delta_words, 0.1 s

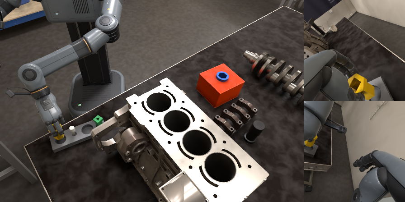R -587 621 618, 0 100 0, 10 0 -100, 96, tips 17 -13 122, 29 106 123, 6 107 125, -18 107 121. L -355 753 475, 1 100 0, -60 1 80, 38, tips 16 -19 123, 26 -74 125, 6 -74 125, -13 -40 60. Camera 1568, 2 77 63, 100 -3 0

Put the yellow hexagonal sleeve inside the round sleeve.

R right 0 L right 16 up 47 away 6 cw 2 close 15t503474493i499514497m500513496r500499497
